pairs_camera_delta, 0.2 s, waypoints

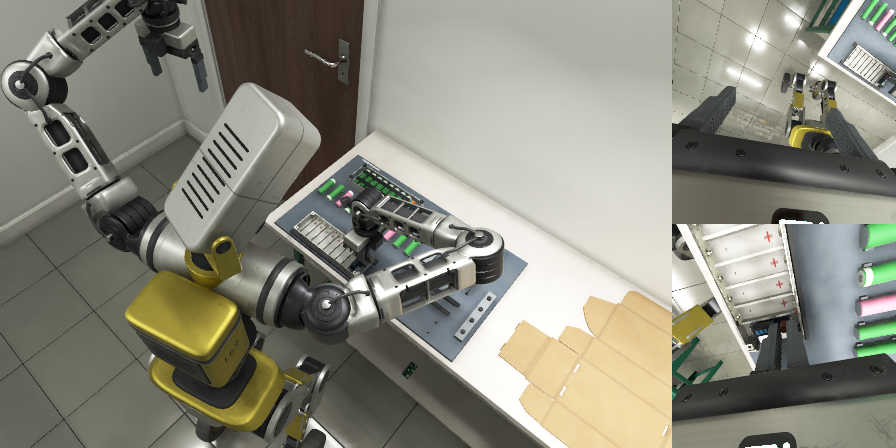R 70 80 1230, -1 60 80, 67 -59 45, 8. L -335 -314 1009, -2 60 80, 90 36 -25, 110. Base. Camera 1076, 2 -60 -80

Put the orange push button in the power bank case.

R: position x=+0 y=+1 z=+1 rotation rx=+0.1 ry=+0.0 rz=+0.0 grip=+14 | L: position x=+1 y=+0 z=+0 | base forward=+0 left=+0 turn_left=+0.0
